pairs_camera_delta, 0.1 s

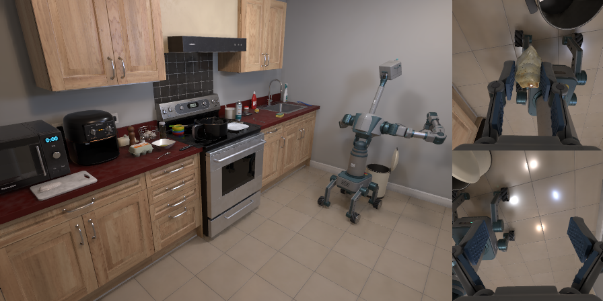R 1975 -131 2614, 0 93 36, 58 29 -76, 96. L 1619 -165 3016, -1 93 36, 58 30 -76, 32. Base. Camera 1649, 0 -93 -36

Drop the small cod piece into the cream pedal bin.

R: position x=+0 y=+1 z=+0 rotation rx=+0.3 ry=+0.1 rz=-0.1 | L: position x=+0 y=+0 z=+0 rotation rx=+0.2 ry=+0.1 rz=-0.4 grip=-1 | base forward=+0 left=+0 turn_left=+0.0
